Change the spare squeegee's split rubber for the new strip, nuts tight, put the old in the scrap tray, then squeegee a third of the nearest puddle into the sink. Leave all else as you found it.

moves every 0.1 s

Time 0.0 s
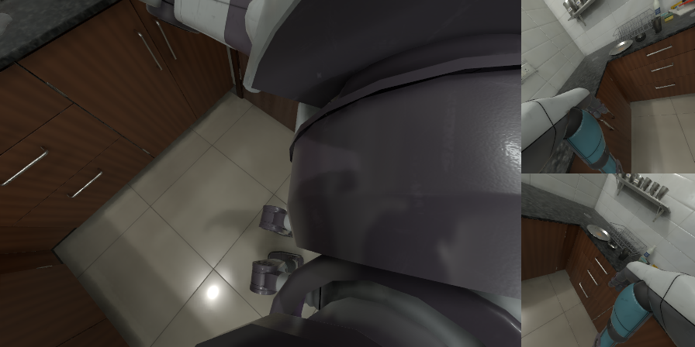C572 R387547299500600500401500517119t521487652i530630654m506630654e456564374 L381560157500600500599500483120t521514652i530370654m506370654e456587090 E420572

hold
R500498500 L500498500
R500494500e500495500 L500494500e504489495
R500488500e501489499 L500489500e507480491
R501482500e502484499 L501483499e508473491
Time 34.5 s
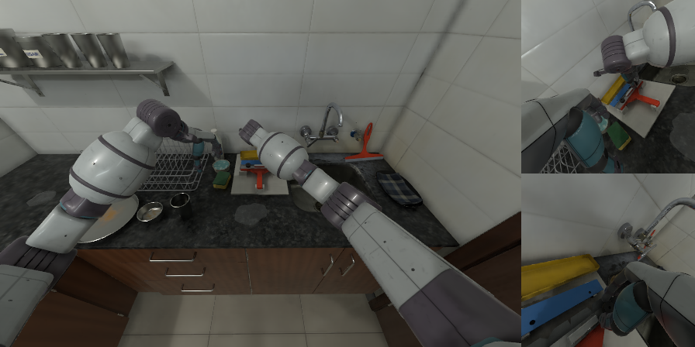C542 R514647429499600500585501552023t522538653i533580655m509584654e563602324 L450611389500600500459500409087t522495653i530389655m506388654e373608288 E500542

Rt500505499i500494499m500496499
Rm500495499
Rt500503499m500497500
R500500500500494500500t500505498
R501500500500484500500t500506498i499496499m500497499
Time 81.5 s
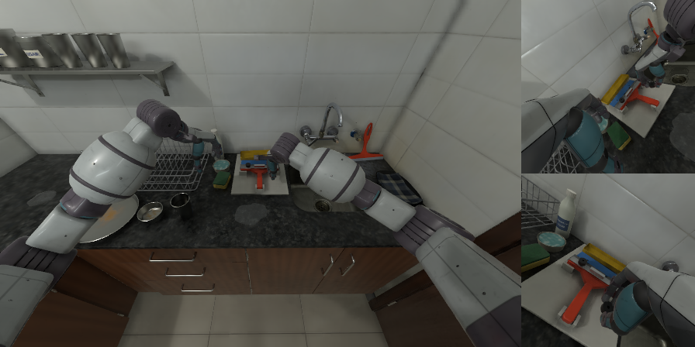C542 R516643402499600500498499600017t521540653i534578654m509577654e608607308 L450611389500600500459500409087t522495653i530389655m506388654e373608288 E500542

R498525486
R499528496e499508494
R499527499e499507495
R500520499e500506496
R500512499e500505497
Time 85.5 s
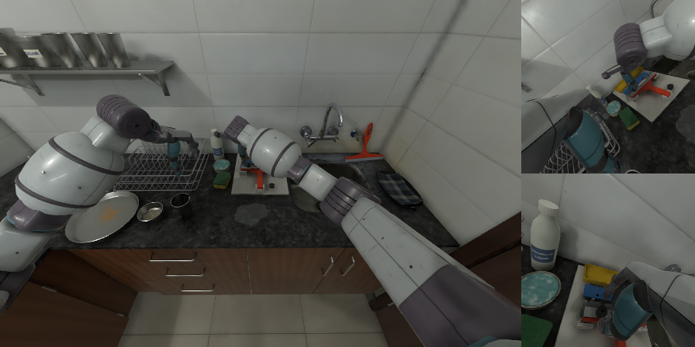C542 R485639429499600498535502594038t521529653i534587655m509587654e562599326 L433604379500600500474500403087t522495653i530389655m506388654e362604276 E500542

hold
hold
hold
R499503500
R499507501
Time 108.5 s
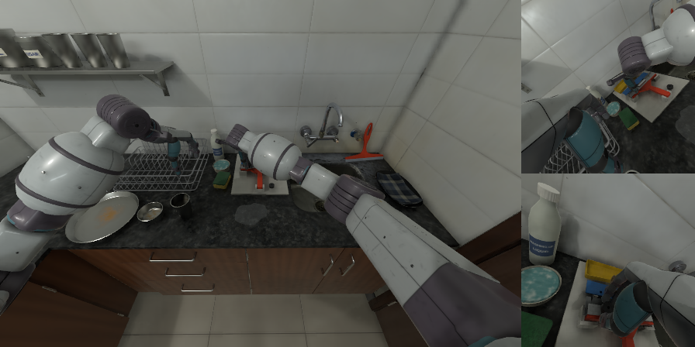C542 R485647429500600500535500594020t521538653i534578654m509578654e564597327 L433604379500600500474500403087t522495653i530389655m506388654e361604276 E500542

R500500500500487500500
R500500500500476500500
R501500500500466500500t500507499i499496500
R501499500500459501500t500508498i499496499m499496498e533495497
R501499501500456501500t500510498i499495499m499495498
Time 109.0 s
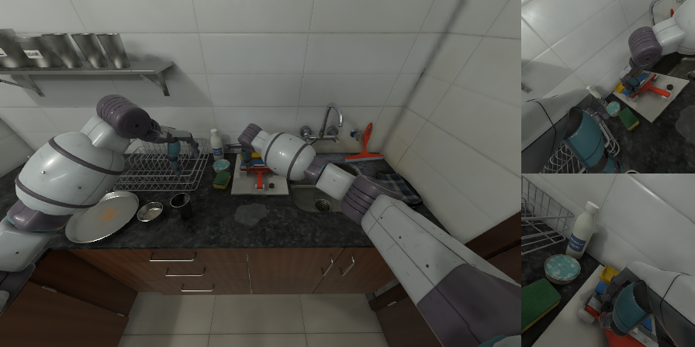C542 R485647429501600500483500599018t523539653i534578654m509577654e574596326 L433604379500600500474500403087t522495653i530389655m506388654e361604276 E500542

R501500501500457502500t499511497e524489500
R501500501499460502500e516486503
R502500501499462502500i499494498m500494498
R501500502500463501500
R501500501500464501500
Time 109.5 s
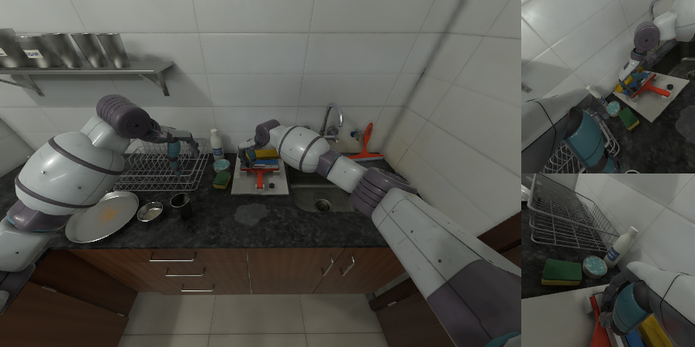C542 R486647429501600500424500565017t522540653i533578654m509577654e580591327 L433604379500600500474500403087t522495653i530389655m506388654e361604276 E500542

R500500501500474501500t500505499i500497500m500498500
R500500500t500501500i500501500m500501500
R500500499499499501500t500499500
R500501499499503500500i500501500m500501500
R500501499499512500500t500499500i500501500m500501500
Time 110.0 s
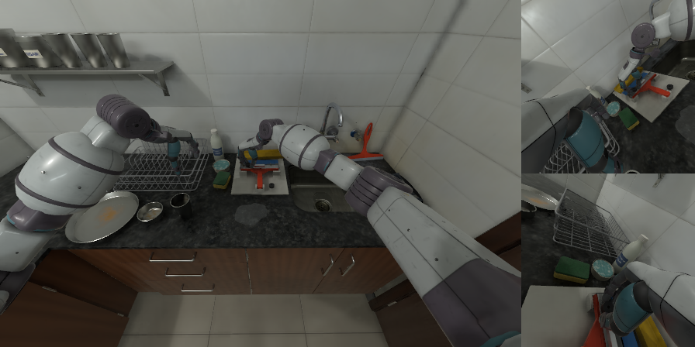C542 R486647429500600500416500555021t522538653i534580654m509579654e577590328 L433604379500600500474500403087t522495653i530389655m506388654e361604276 E500542

R500501499500524500500t500498500i500502500m500502500e511506495
R500500499500533500500t500497500i500503500m500503500
R499500499500537500500t500498500
R498499500501539500500
R498500500501540499500t500499500m500501500
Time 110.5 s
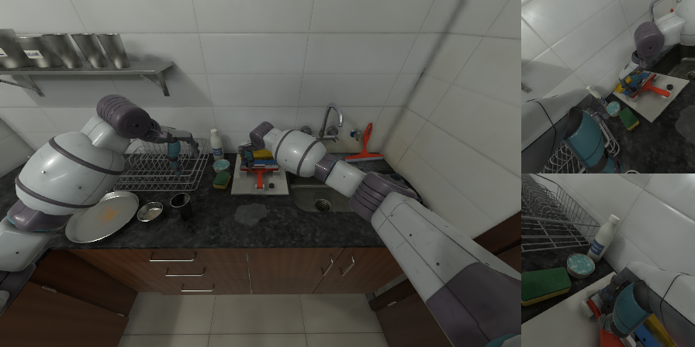C542 R486647429499600499462501593026t522536653i534583654m509582654e580593326 L433604379500600500474500403087t522495653i530389655m506388654e361604276 E500542

R498499500501542499500t500498500
R498500499500547499500t499498500m500501500e468505504
R498501499500552499500t499500500m500499500
R498500499501539498500t499504500i500497500m500496500
R498500499501518498500i500496500
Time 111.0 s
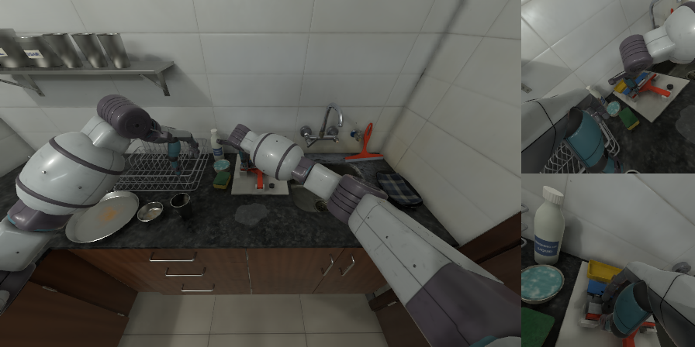C542 R486647429498600500534501594024t521536653i534581654m509580654e566597327 L433604379500600500474500403087t522495653i530389655m506388654e362604276 E500542

Rm500495500
Rt500499500i500501500m501500500
R500499500500500499500t501503499i499499499m500499499
Rt501509498i499497499m500497498
R499500500t501513497i499494499m500495498
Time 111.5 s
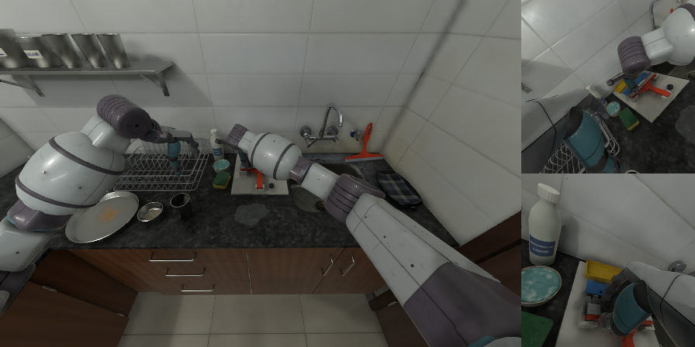C542 R485647429500600500535500594019t522539652i533580654m509578654e564596327 L433604379500600500474500403087t522495653i530389655m506388654e361604276 E500542

Rt501511497m500495498
Rt501510497i499493498m500494498
Rt501511497
R500500500500491500500
R501500500500481500500e521498499
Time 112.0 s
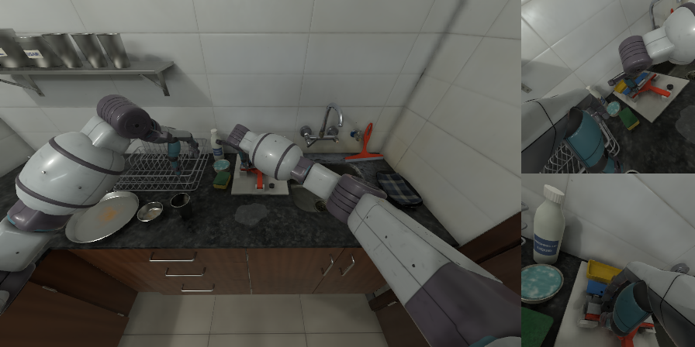C542 R485647429500600500527500596018t521539652i533579654m509577653e565596327 L433604379500600500474500403087t522495653i530389655m506388654e362604276 E500542

R501500500500469500500
R501500500499461501500
R501500500499456501500e532494497
R501500500500456501500
R501500500500459502500e521486501
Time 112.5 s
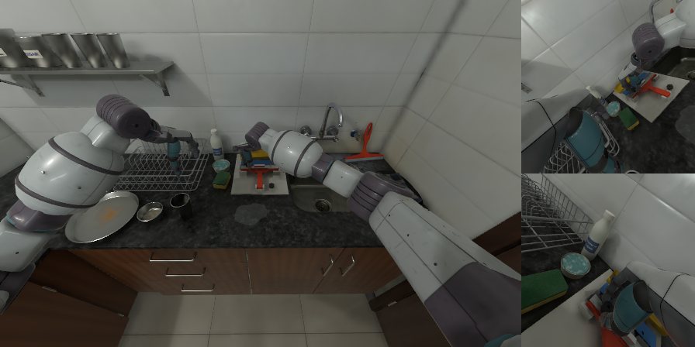C542 R486647429501600500460501591018t521539652i533579654m509577653e579593326 L433604379500600500474500403087t522495653i530389655m506388654e361604276 E500542

R501500500500462502500
R501500501500463502500
R501500501499464501500
R500500501499468501500
R499500501499481501500
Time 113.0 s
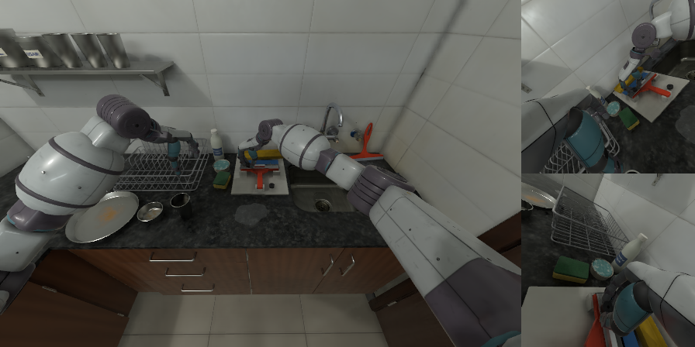C542 R486647429500600500415500552018t522539652i533579654m509576653e578589328 L433604379500600500474500403087t522495653i530389655m506388654e361604276 E500542

R499500500500493501500
hold
hold
R500500501499501500500t500507498i500496499m500497499
R500500501499503500500t500502500i500499500m500499500
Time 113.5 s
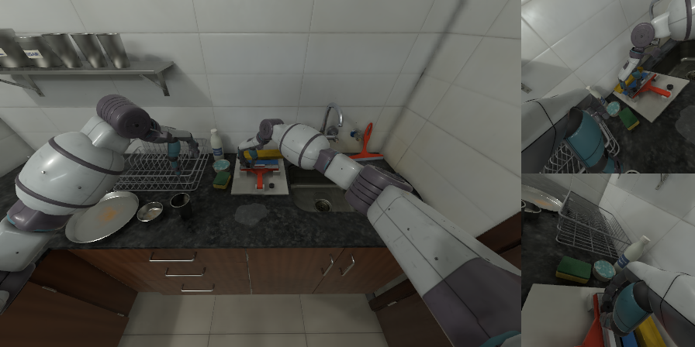C542 R486647429500600500414500551018t522539652i533579654m509576653e577589328 L433604379500600500474500403087t522495653i530389655m506388654e361604276 E500542

R501500501500504500500t500499500i500501500m500501500
R501500500500506500500
R501500500500516500500i500501500m500501500
R500500499500528500500t500499500i500501500m500501500
R499500499500535500500t500498500i500502500m500502500
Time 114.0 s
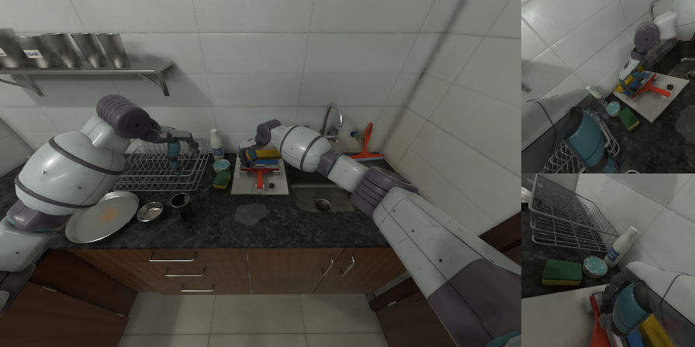C542 R486647429500600499433500574022t521537653i534581654m509579654e581590327 L433604379500600500474500403087t522495653i530389655m506388654e361604276 E500542

R498500499500537500500i500502500
R499500499500539499500
R498501499501540499500t500499500m500502500
R498501499501544499500t500498500m500503500
R498501499500550498500
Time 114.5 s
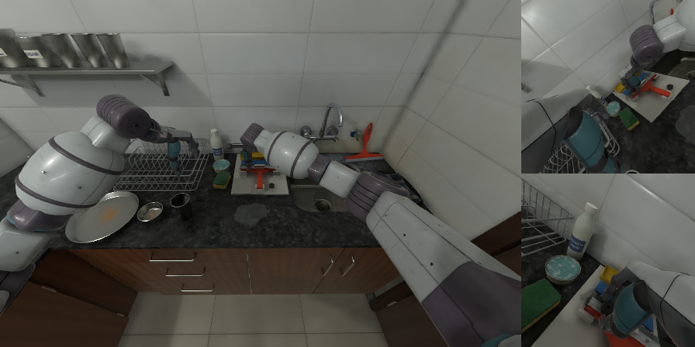C542 R486647429498600499498501600027t521535653i534583654m509582654e577593327 L433604379500600500474500403087t522495653i530389655m506388654e361604276 E500542

R498499500500549498500t500501501i500499501m500498501
R497499500501531498500t500504501i500497501
Ri500496500m500496500
R501501499500502498500t500501500m500499500
Rt501505498i500497499m500497499
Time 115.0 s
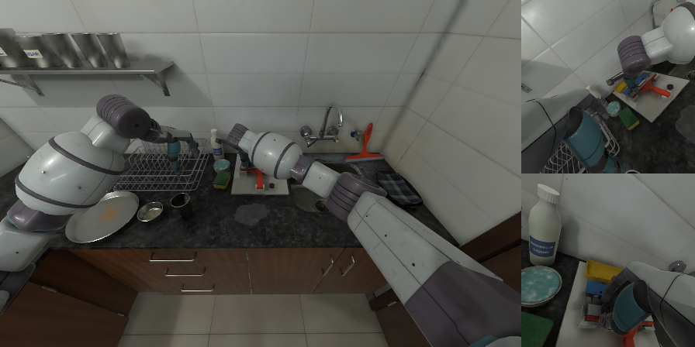C542 R485646429499600500535501594022t521537654i534579654m509579655e565595328 L433604379500600500474500403087t522495653i530389655m506388654e361604276 E500542

Rt501508498i500497499m500496499
Rt501506498m500497499
Rt500506499m500497499
R500500500500497500500t500507498i499497499m499496498
R501500500500487500500t500508498i499496499e514497500
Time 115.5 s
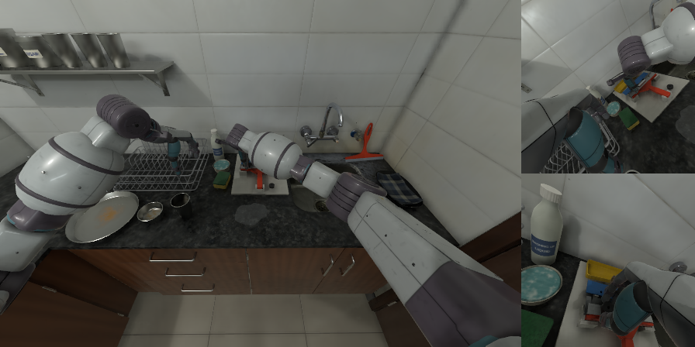C542 R485647429500600500532500595019t522539653i534578654m509578654e565595328 L433604379500600500474500403087t522495653i530389655m506388654e362604276 E500542

R501500500500476500500
R502500501500465501500t500510498i499495499m500495499
R502501501500459501500t500511497e533496496
R502500501500456501500t500512497i499494499
R501500500500457501500m500494498e524489500
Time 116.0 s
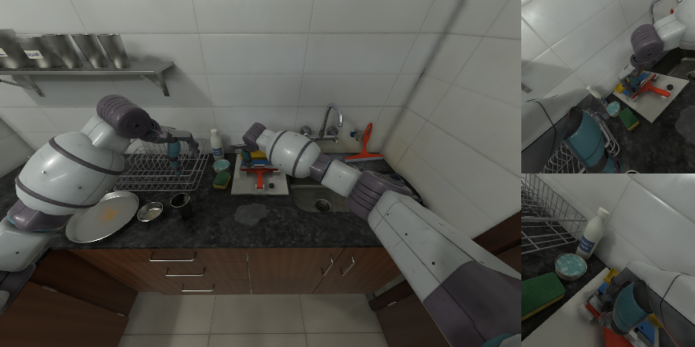C542 R485647429501600500468501595018t522540653i533578654m509578654e578593327 L433604379500600500474500403087t522495653i530389655m506388654e361604276 E500542

R502501501499460502500e516487502
R502501501499463502500
R502501502499464502500
R501501501500464501500t500511497m500495498
R501501501500473501500t500505499i500497499m500498499
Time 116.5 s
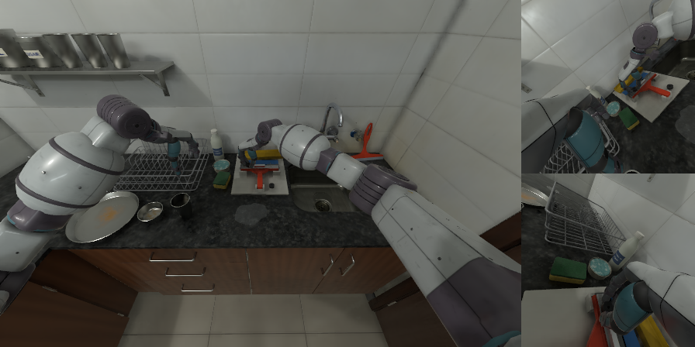C542 R486647429500600500417500556017t522540653i533578655m509577654e579589328 L433604379500600500474500403087t522495653i530389655m506388654e361604276 E500542

R501501500499488501500t500499500i500501500m500500501
R501501500499500501500m500501500
R500500500500504500500t500499500m500501500
R500500500500511500500i500501500
R500500500500523500500t500499500i500502500m500502500
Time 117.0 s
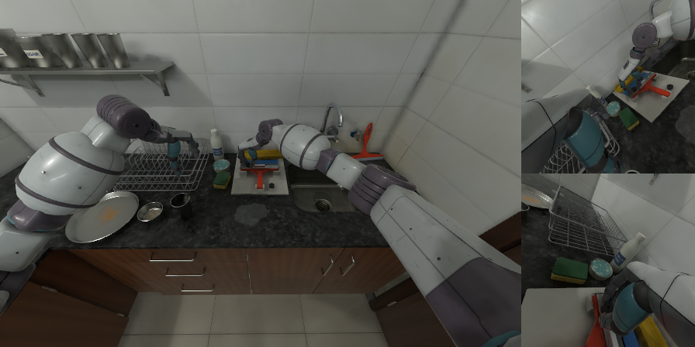C542 R486647429500600499421500561021t522538653i533580655m509579654e579589328 L433604379500600500474500403087t522495653i530389655m506388654e361604276 E500542

R500500500500532500500t500496500i500505500m500504500
R499499500500535500500m500505500
R498499500500538500500t500496500i500502500m500502500
R498500499500540499500
R497500499501541499500i500499500
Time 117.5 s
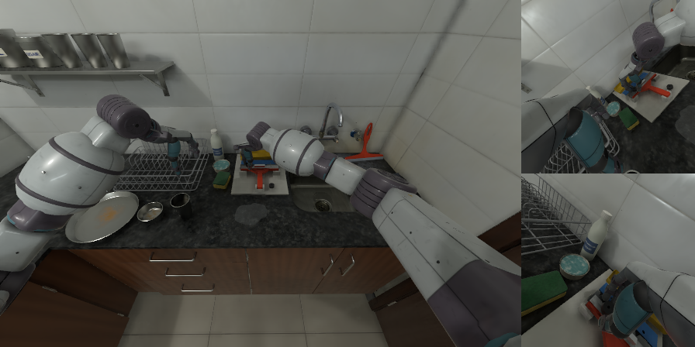C542 R486647429499600498468501595030t522533653i533584655m509583654e580591327 L433604379500600500474500403087t522495653i530389655m506388654e361604276 E500542

R498499500501547498500
R498500500500553498500t499501500i500499500
R498499500500541498500t499505500i500496500m500496500e460501506
R498499500501520498500i500495500m500495500
Rt500505500i500495500m500495500
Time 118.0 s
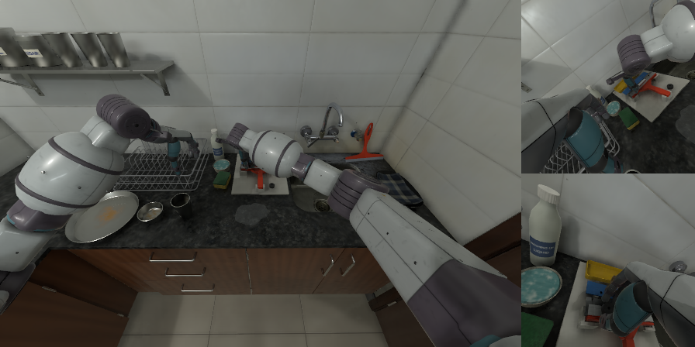C542 R486646429499600500535500594022t521537653i533579655m509579655e566593329 L433604379500600500474500403087t522495653i530389655m506388654e362604276 E500542

Rt500501500i500499500m500500499
Rt501504499i500499499m500499499
Rt501508498i500497499m500497499
Rt500505498i500498499m500498499
hold
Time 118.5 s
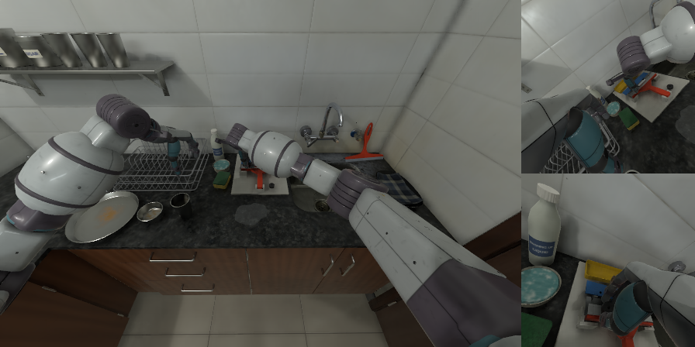C542 R485646429500600500535500594019t522539653i534578654m509579654e565593329 L433604379500600500474500403087t522495653i530389655m506388654e362604276 E500542

Rt500505498i499497499m500497499
Rt500507498
R500500500500492500500
R500500500500482500500i500496499m500497499
R501500499499470501500
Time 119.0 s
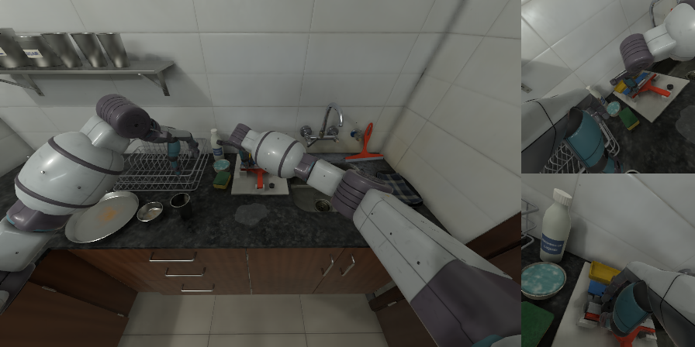C542 R485646429501600500519500598019t522539652i534578654m509578654e568593328 L433604379500600500474500403087t522495653i530389655m506388654e362604276 E500542

R502500499499461501500t500509498i499495499m500496499e534495496
R502500500500457501500t500510498m500495499
R501499501500456501500t500511497m500495498
R501501500500458502500i499495498e519489501
R501500501500461502500t500512497i499493498m500494498
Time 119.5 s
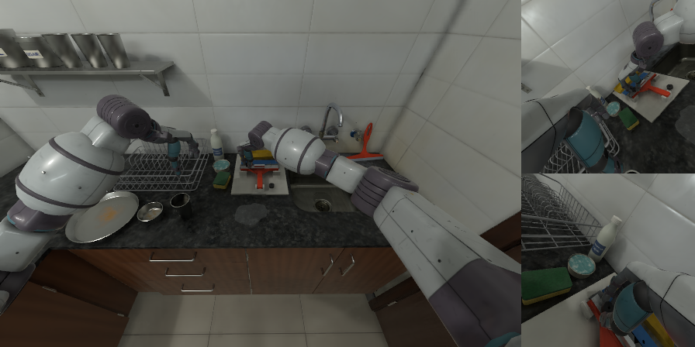C542 R485647429501600500448501586018t522540652i533578654m509578654e581590328 L433604379500600500474500403087t522495653i530389655m506388654e361604276 E500542

R502499501500463502500
R501500501499464502500
R500500501499468501500t500508498i500496499m500496498
R500500500499481501500t500502499i500499499m500499499
R500501499500495501500t500499500i500501500m500501500
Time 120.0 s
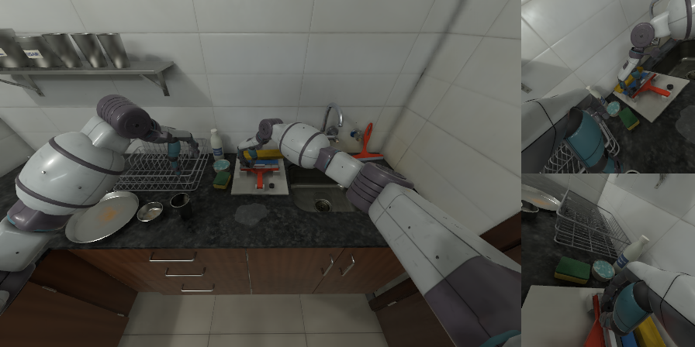C542 R486646429500600500415500552019t522539653i534578654m509578654e578588329 L433604379500600500474500403087t522495653i530389655m506388654e362604276 E500542

R501501499500502500500
R501501500500506500500i500501500m500501500
R500501500499517500500t500499500i500501500m500501500
R500501500499529500500t500497500i499503500m500503500
R499500499500534500500
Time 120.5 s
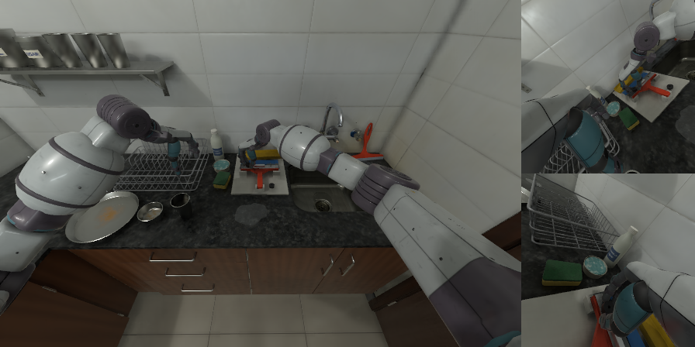C542 R486647429500600499433501574024t522536653i533581654m509581654e581588328 L433604379500600500474500403087t522495653i530389655m506388654e361604276 E500542

R499499499501536500500t500498500
R500500499501539499500t500498500i500501500m500501500
R499500500500541499500i501501500
R499500501500544499500
R498500501500550499500
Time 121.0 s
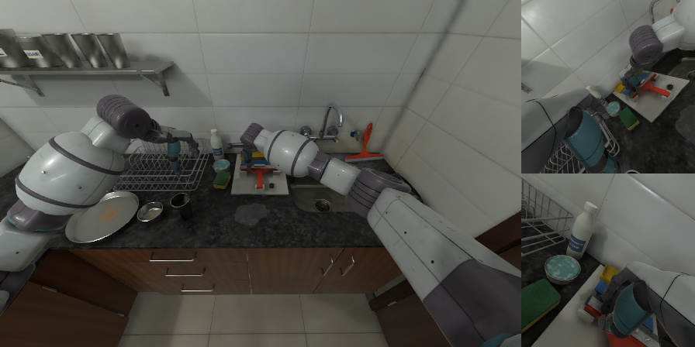C542 R486647429498600498499502600028t522534653i534583654m509582654e577591328 L433604379500600500474500403087t522495653i530389655m506388654e361604276 E500542

R498499501501549498500t500501500i500499500m500498500e456502506
R497499500501530498500t500504500i500496500m500496500
R499499500501511497500
R501500499500502498500i500496500m500496500
Rt500503500i500497500m500501500
